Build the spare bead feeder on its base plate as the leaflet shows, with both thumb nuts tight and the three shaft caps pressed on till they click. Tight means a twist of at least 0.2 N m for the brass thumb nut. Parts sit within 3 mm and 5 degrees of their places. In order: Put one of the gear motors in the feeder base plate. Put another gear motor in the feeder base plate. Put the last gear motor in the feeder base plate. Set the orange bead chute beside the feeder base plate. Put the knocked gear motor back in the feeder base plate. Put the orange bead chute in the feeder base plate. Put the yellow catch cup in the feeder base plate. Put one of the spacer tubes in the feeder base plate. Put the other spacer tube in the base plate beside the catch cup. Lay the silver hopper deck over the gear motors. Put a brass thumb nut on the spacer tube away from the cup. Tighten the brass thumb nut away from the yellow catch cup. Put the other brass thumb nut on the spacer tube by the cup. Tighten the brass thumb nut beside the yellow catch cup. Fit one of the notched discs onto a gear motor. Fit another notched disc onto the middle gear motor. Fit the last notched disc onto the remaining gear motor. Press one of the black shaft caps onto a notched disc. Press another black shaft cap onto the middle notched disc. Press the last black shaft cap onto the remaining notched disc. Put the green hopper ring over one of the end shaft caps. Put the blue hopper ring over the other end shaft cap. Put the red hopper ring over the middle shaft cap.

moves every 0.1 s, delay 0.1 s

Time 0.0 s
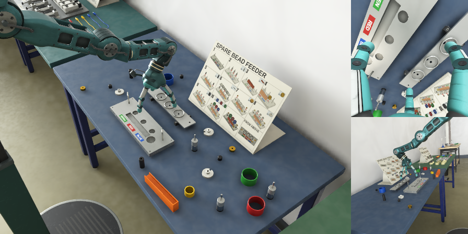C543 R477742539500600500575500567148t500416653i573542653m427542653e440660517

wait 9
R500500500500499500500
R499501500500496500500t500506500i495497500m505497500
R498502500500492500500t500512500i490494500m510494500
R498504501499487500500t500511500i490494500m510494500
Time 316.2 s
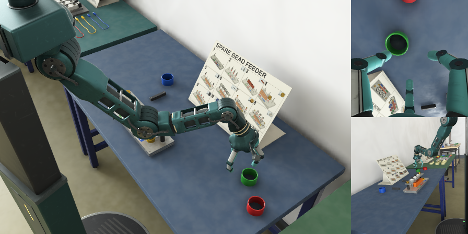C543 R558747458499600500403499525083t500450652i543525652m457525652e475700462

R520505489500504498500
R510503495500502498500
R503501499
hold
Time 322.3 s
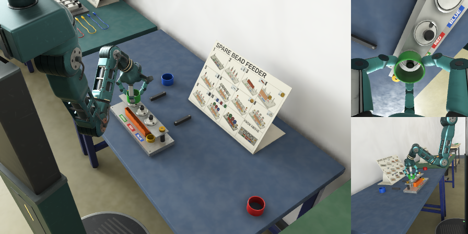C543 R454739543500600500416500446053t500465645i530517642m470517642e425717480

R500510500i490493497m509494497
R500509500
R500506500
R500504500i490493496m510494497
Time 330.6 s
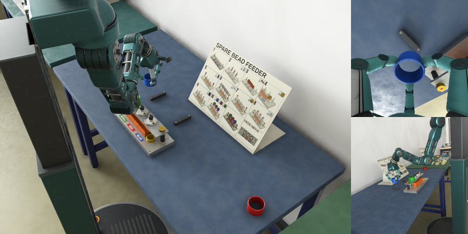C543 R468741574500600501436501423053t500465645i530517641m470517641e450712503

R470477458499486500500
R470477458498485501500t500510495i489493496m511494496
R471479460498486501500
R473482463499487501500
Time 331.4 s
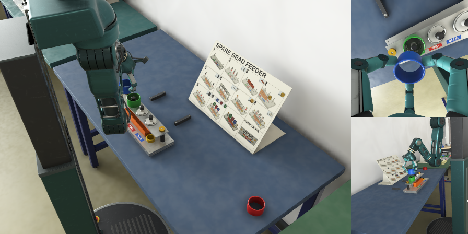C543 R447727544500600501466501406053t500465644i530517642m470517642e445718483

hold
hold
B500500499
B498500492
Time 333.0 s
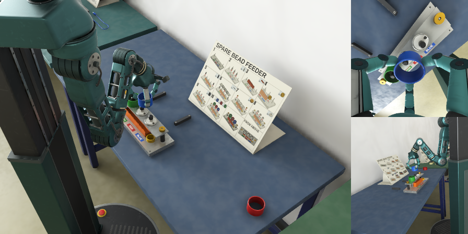C543 R470728523500600500426500432053t500465644i530517642m470517642e439719470

B489501447
R500500501 B491501457
B494500469
B496500482
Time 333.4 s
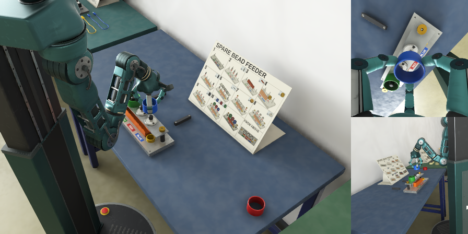C543 R474728515500600500417500444053t500465644i530517642m470517642e436718467

hold
R500500501
hold
hold
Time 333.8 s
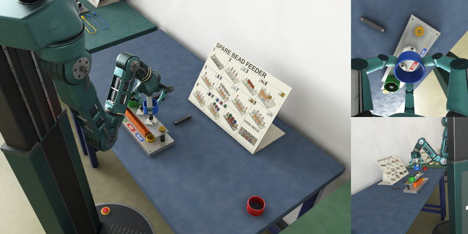C543 R475728514500600500416500446053t500465644i530517642m470517642e435718466

R498508501
R497516502
R497518501
R499515501
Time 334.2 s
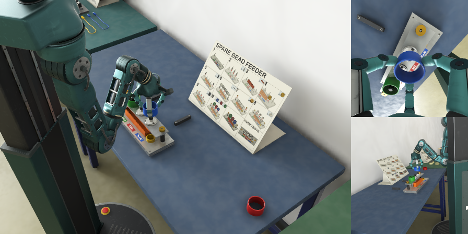C543 R474732514500600500416500446053t500465644i530517642m470517642e433719464

R500509500
R500503500
hold
hold
R500505499
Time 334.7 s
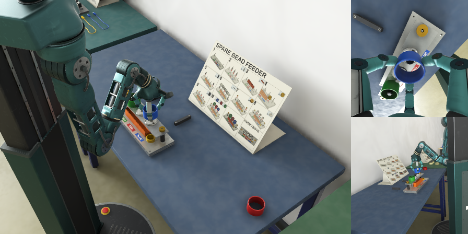C543 R474736515500600500416500446053t500465644i530517642m470517642e432719461

R500509499
R500510499
R500509500
R500510500
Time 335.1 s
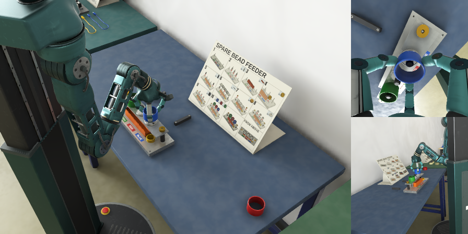C543 R474739514500600500416500446053t500465644i530517642m470517642e430720459

R500511500
R500510500
R500508500
R500506500
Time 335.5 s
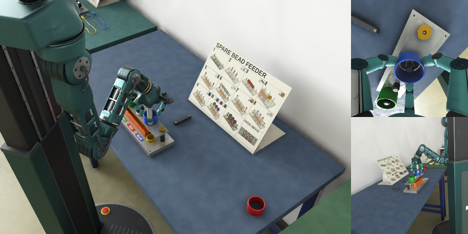C543 R474743514500600500416500446053t500465644i530517642m470517642e429720457

R500504500
R500502500
hold
hold
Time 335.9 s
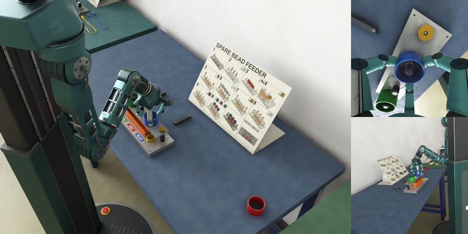C543 R474745514500600501416500446053t500466644i530517642m470517642e428720456

Rt500505499i494497499m505497499
R500500500t500500501i499500500m501500500
Rt500499502i501500502m499500502
R500500500t500499502i501501503m499501503
R500499500t500499503i502501504m498501504
R500495500t500499503i502501504m498501504
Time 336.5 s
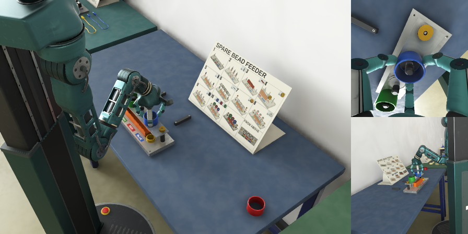C543 R474744514500600500416500446057t500463646i532519645m468518645e428720456

R500485500t500493506i507504507m493504507
R501474499t500489505i510506506m490506506
R504462497500502500500t500489503
R509457492499504500500
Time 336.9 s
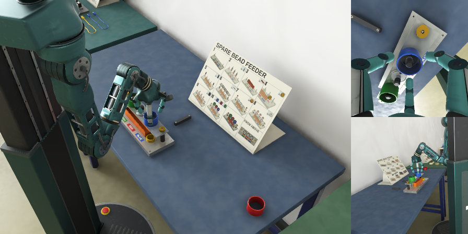C543 R474736514500600501416501446076t500454652i541524652m459523652e430720459

R520468481499510501500m498501500
R531483470500516501500
R537498464500518500500
R538506462499518500500
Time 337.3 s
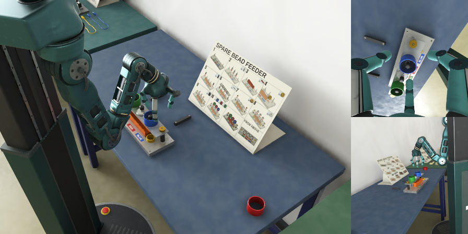C543 R484725505500600501408500462083t500450653i543525653m457525653e438718467

R537510462499518500500
R538511463499518499500
R538512464499517499500
R539512464499517499500
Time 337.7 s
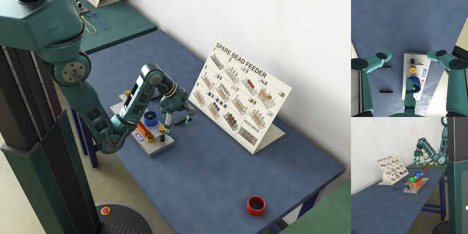C543 R500729488499600501401499487083t500450653i543525653m457525653e442718463

R539512463499516499500
R538512462499514499500
R538512462500513499500
R538511463500512499500
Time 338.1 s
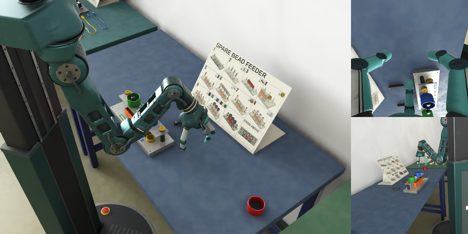C543 R516734472499600501400499510083t500450653i543525653m456525653e448717460

R539511464499511499500
R539512463499511499500
R539512463499510499500
R539512463499509499500
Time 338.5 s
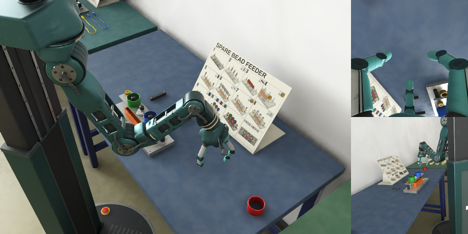C543 R533739456499600501403499526083t500450653i543525653m456525653e458714457

R538512463500508499500
R538512463500508499500
R538511463499507499500
R538511464499506499500
